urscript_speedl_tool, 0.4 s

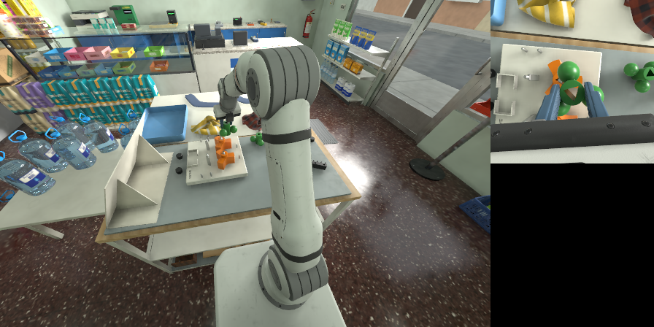R -93 462 679, -16 91 38, 93 1 37, 34. Base. Camera 678, 0 74 67, 100 0 0

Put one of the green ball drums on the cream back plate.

speedl(in_tool([0.053, -0.220, 0.066, 0.13, 0.07, -0.31]), a=5)
rq_move(206)
set_base([0.000, 0.000, 0.000])
